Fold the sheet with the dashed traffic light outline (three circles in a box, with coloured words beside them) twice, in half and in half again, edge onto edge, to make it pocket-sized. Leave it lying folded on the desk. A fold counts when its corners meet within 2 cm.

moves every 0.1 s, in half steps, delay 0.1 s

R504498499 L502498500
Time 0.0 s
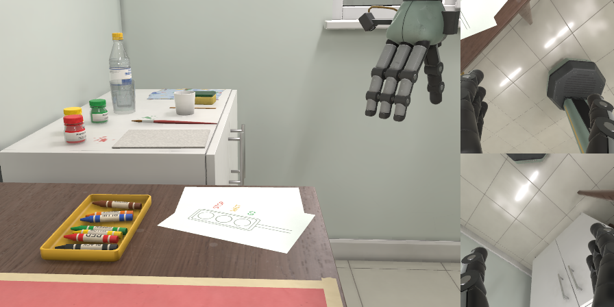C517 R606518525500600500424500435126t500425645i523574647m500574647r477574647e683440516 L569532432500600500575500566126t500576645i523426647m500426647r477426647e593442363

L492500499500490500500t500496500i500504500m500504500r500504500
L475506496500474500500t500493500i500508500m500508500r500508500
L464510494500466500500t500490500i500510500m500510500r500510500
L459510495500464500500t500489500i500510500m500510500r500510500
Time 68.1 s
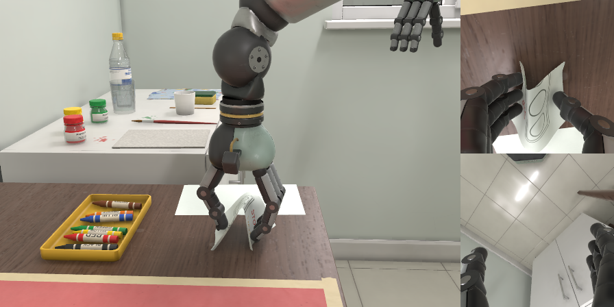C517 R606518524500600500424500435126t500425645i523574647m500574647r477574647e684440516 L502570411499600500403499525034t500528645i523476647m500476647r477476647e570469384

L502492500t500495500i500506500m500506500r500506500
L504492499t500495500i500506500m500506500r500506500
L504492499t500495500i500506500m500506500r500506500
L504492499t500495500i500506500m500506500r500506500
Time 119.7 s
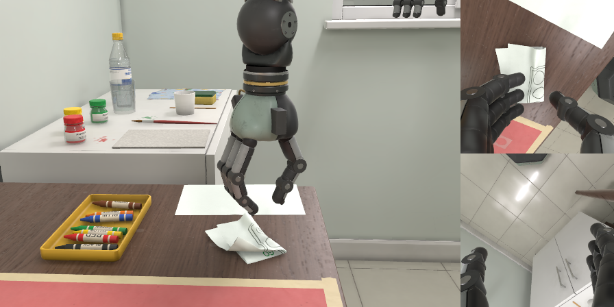C517 R606500524500600500424500435126t500425645i523574647m500574647r477574647e684422516 L511560408498600500594502534031t500525645i523476646m500476647r477476647e571474369

hold
hold
Lt500513500i500508500m500502500r500509500
Lt500522501i500514496r500514496
Lt500522500i500514495r500514495
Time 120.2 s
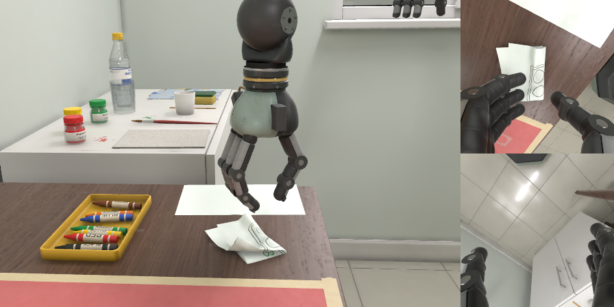C517 R606500524500600500424500435126t500425645i523574647m500574647r477574647e684422516 L511560408498600500594502534038t500533645i523482646m500477646r477482646e571474369

Lt500516500i500514495r500514495
Li500513494r500513494
Li500513494r500513494
Li500512494r500512493
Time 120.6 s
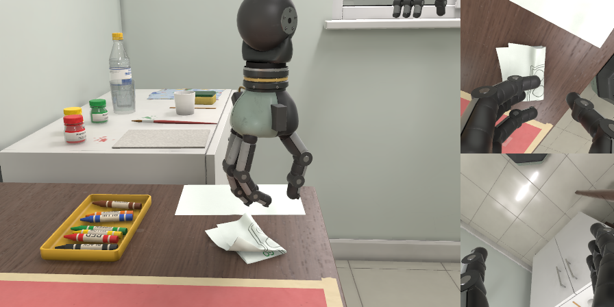C517 R606500524500600500424500435126t500425645i523574647m500574647r477574647e684422516 L511560408498600500594502534052t500548645i523498639m500477646r477499639e571474369

Li500508496
hold
Lr500502499
hold
hold
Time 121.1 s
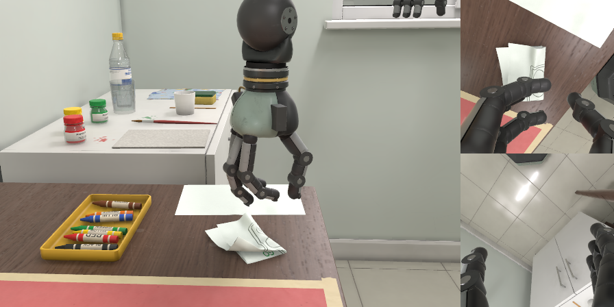C517 R606500524500600500424500435126t500425645i523574647m500574647r477574647e684422516 L511560408498600500594502534053t500549645i523506635m500477646r477507634e571474369

Li500495505m500493500r500495505
hold
Li500495505r500495505
Li500496503r500496504
hold
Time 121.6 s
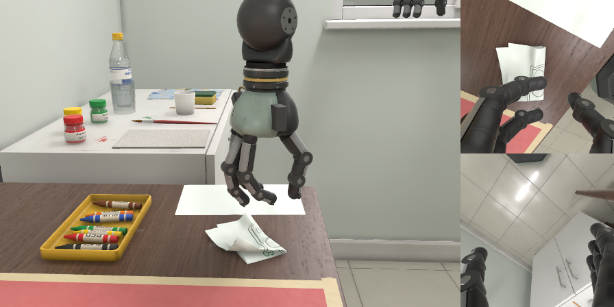C517 R606500524500600500424500435126t500425645i523574647m500574647r477574647e684422516 L511560408498600500594502534060t500549645i523500641m500471647r477500641e571474369

hold
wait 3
L485502509500496500500
L469508518500494500500
L465514522500494500500
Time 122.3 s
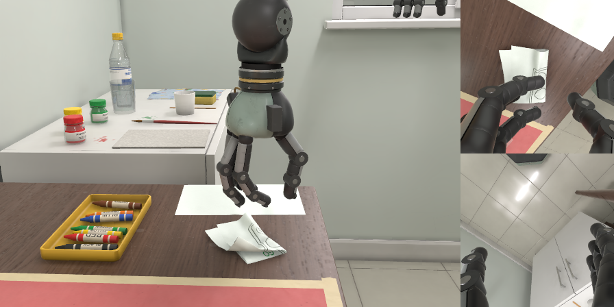C517 R606500524500600500424500435126t500425645i523574647m500574647r477574647e684422516 L507561410499600500593501536060t500549645i523499641m500471647r477500642e569474374

L467518520500494500500
L476526512500494500500e488506557
L485532507
L494532503
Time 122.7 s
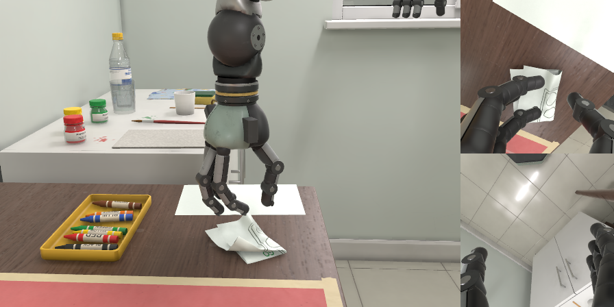C517 R606500525500600500424500435126t500425645i523574647m500574647r477574647e684422516 L501567413499600500592501540060t500549645i523499641m500471647r477500642e566475385

L500530500
L502524500
L502518500
L504508499
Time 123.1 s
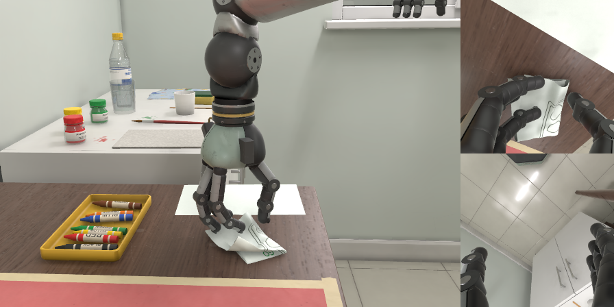C517 R606500524500600500424500435126t500425645i523574647m500574647r477574647e684422517 L500573413499600499592501540060t500549645i523499641m500471647r477500642e566478386

hold
L504498499
hold
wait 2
L504500499
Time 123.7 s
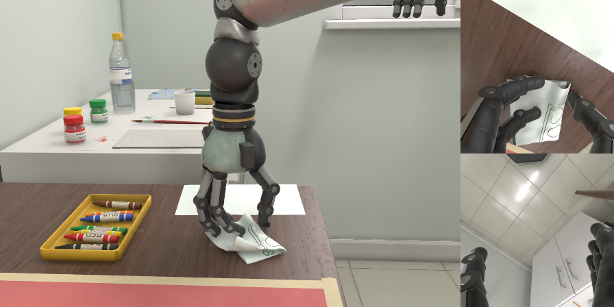C517 R606500524500600500424500435126t500425645i523574647m500574647r477574647e684422516 L500574413499600499592501540060t500549645i523499641m500471647r477500642e566478386

L504502499
hold
L504500499
L504502499
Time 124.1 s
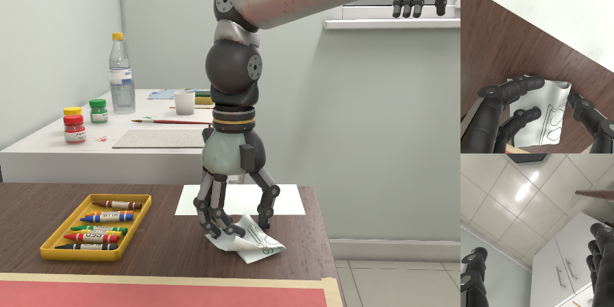C517 R606500524500600500424500435126t500425645i523574647m500574647r477574647e684422516 L500574413499600499592501540060t500549645i523499641m500471646r477500642e566479386

Lt500501500
hold
Lt500502499
hold
Lt500500499m500509501
Lt500492500m500507501
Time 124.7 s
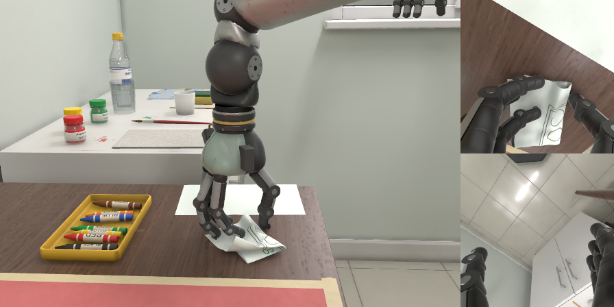C517 R606500524500600500424500435126t500425645i523574647m500574647r477574647e684422516 L500575413498600499592502540061t500550644i523499641m500471646r477500642e566479386

Lt500491501m500507502
Lm500507502
hold
Lm500509500
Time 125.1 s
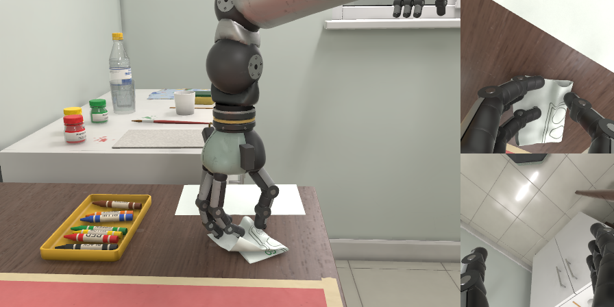C517 R606500524500600500424500435126t500425645i523574647m500574647r477574647e683422516 L500574413498600499592502540049t500543645i523499641m500476649r477500642e566478386

hold
hold
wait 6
L506504501500500500500
hold
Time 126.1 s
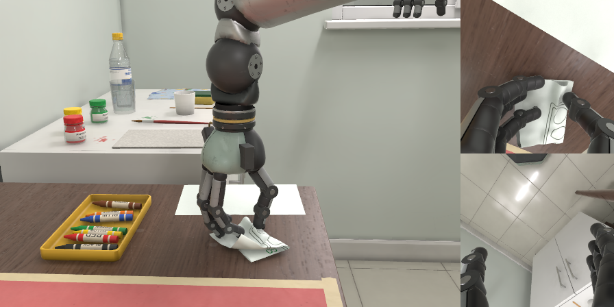C517 R606500524500600500424500435126t500425645i523574647m500574647r477574647e683422516 L500574413497600499592503540045t500542645i523499641m500479649r477500642e566478386

L506502499500500500500
Lm500506500
Lm500506500
Lm500506500
Lm500507499
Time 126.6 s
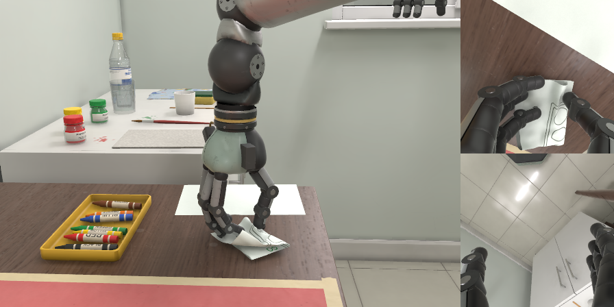C517 R606500524500600500424500435126t500425645i523574647m500574647r477574647e684422516 L500574413497600499592503540043t500542645i523499641m500482649r477500642e566478385

hold
Lm500507499
hold
Lm500507500
L506504501498500500500
Lm500507499
Lm500507499
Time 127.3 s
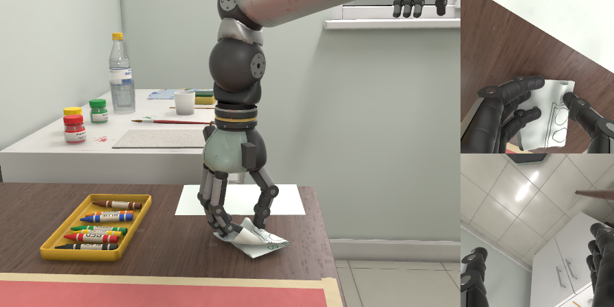C517 R606500524500600500424500435126t500425645i523574647m500574647r477574647e683422516 L500574413496600499591504540040t500543645i523499641m500485650r477500642e566478385

Lm500507499
L506504499m500508499
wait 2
L506504499500502500500m500507499
hold
L506504499498500500500
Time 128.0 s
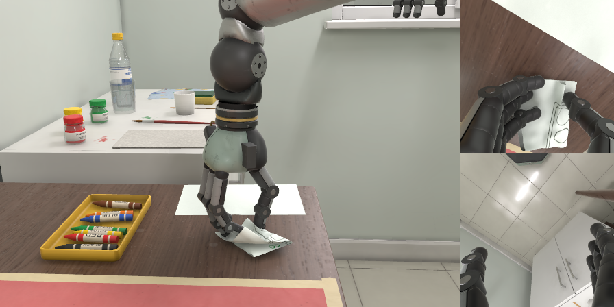C517 R606500524500600500424500435126t500425645i523574647m500574647r477574647e683422516 L500574413496600499592505540037t500543645i523499641m500487650r477500642e566478384

hold
L506504499500500500500
hold
hold
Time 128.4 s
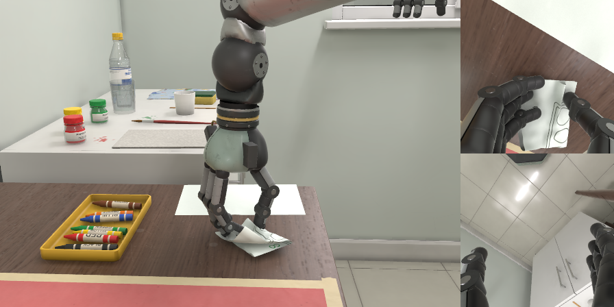C517 R606500524500600500424500435126t500425645i523574647m500574647r477574647e683422516 L500574413495600498591506540037t500543645i523499641m500487650r477500642e566478383

hold
L506496499
L506488499
L504480499
L504476499
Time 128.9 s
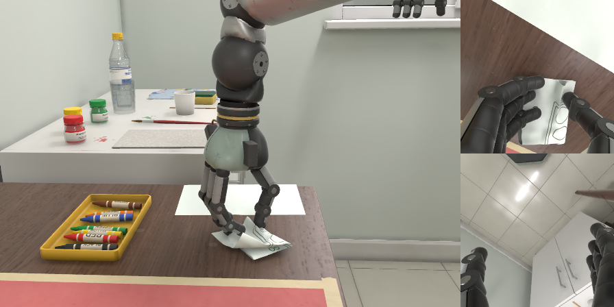C517 R606500524500600500424500435126t500425645i523574647m500574647r477574647e684422516 L500572413495600498592505540032t500542645i523499641m500492649r477500642e566477383

L504482499
hold
L502498500
hold
